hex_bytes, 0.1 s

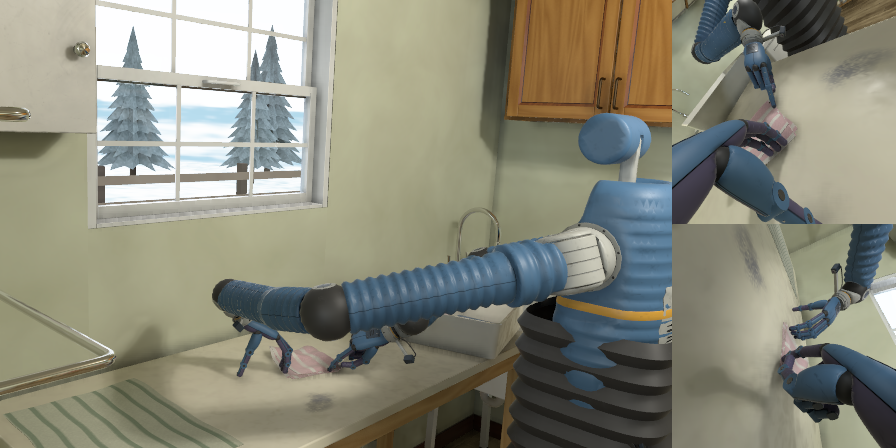R 96 694 1746, -20 87 45, -98 -16 -13, 0, tips 34 90 107, 29 119 142, 6 31 67, -9 29 61. L -164 685 1679, -1 100 0, -92 -1 -40, 110, tips 15 21 141, 23 -104 142, 6 -104 142, -11 -105 138. Camera 703, 1 16 99, 100 -5 0

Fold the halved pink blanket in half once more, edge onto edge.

800800800800800800FFF80080080080080080080080080080080080080E7F378F8008008000E6800800800800800800800800800800800800
